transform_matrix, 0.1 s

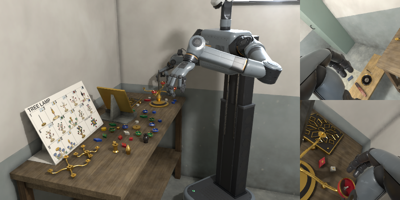R 71 -646 166, 0 -1 -100, 58 -81 1, 58, tips 17 10 123, 27 84 125, 6 84 124, -13 40 66. L 620 294 426, 3 -1 -100, -96 -27 -2, 58, tips 17 -10 123, 27 -84 124, 6 -84 124, -13 -40 66. Base. Camera 1325 1244 810, -48 -81 -34, -86 52 -2
right matrix: 0.813 0.582 0.002 0.071 0.582 -0.813 -0.008 -0.646 -0.003 0.008 -1.000 0.166; gripper: 0.058; thumb: 0.017 0.010 0.123; index: 0.027 0.084 0.125; middle: 0.006 0.084 0.124; ring: -0.013 0.040 0.066
left matrix: 0.266 -0.964 0.028 0.620 -0.964 -0.266 -0.013 0.294 0.020 -0.024 -1.000 0.426; gripper: 0.058; thumb: 0.017 -0.010 0.123; index: 0.027 -0.084 0.124; middle: 0.006 -0.084 0.124; ring: -0.013 -0.040 0.066
base: 0.000 0.000 0.000

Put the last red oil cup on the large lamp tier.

right matrix: 0.803 0.596 0.002 0.083 0.596 -0.803 -0.008 -0.655 -0.003 0.008 -1.000 0.193; index: 0.027 0.083 0.125; middle: 0.006 0.084 0.125; ring: -0.013 0.041 0.066
left middle: 0.006 -0.085 0.124
